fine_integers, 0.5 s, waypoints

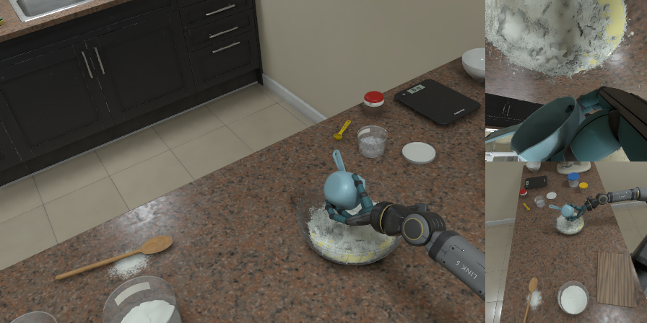R 265 -583 1064, 57 -79 22, 58 20 -79, 74, tips 13 -4 105, 17 84 106, 3 81 105. Camera 186 222 1834, 27 -72 -63, -96 -25 -12
26459,-58309,106416,7,15444,-15581,7352,1290,-396,10499,1743,8356,10585,308,8078,10534

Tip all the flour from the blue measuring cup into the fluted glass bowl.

30582,-57093,107947,-4776,15383,-17349,5841,1329,1685,10681,1724,7197,10786,332,7045,10463
